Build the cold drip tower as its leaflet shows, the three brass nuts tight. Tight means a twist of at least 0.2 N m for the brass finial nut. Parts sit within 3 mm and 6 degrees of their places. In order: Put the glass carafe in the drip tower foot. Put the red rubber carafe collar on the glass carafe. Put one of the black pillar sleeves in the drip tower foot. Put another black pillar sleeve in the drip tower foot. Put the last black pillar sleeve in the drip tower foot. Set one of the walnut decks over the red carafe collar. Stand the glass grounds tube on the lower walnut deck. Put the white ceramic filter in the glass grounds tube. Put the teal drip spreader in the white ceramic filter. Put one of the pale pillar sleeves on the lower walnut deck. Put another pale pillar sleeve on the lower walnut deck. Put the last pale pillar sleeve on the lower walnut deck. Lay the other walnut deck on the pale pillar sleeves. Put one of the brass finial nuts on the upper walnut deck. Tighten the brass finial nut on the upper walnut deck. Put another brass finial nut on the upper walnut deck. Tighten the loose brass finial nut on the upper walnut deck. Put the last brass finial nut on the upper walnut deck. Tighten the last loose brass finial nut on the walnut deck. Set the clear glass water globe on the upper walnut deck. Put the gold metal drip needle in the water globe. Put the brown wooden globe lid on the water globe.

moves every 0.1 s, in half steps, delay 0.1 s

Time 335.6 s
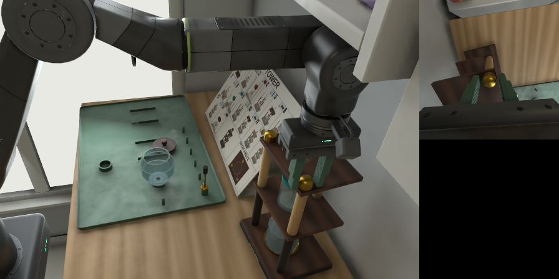C539 R546610357501600500403501476035e453539360

hold
hold
hold
R498498501500546500500
R498498501500594500500
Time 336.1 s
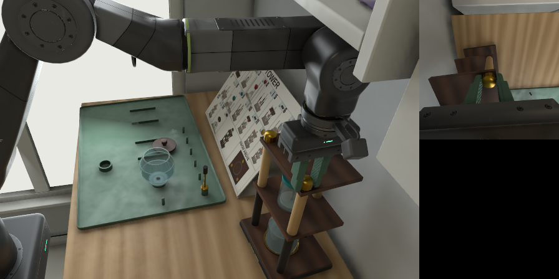C539 R546610357501600500401501485025e453539360

R498496501500612500500
R498496501500612500500
R498498501502612499500
R498498501502612499500
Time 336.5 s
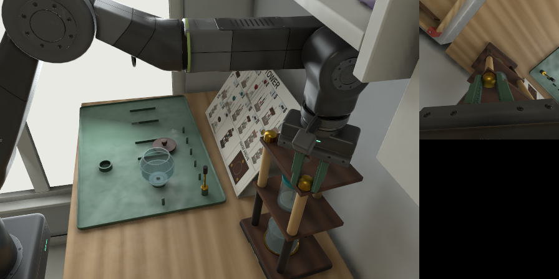C539 R546611357501600499423501563025e453539360

R498498501502612499500
R498498501503612501500
R498498501503612501500
R498498501502612499500
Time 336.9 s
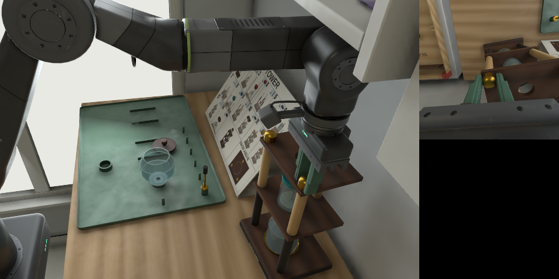C539 R546611356500600499485501599025e453539360

R498498501502612499500
R498498501502612499500
R498498501502614499500
R496498502502614499500
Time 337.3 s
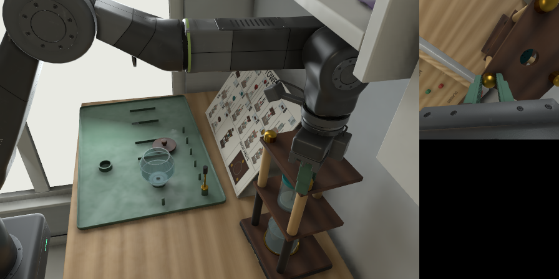C539 R546611356500600499563500577025e453539360

R496498502502614499500
R498498501502608499500
R497498499502582499500
R497498499500484500500
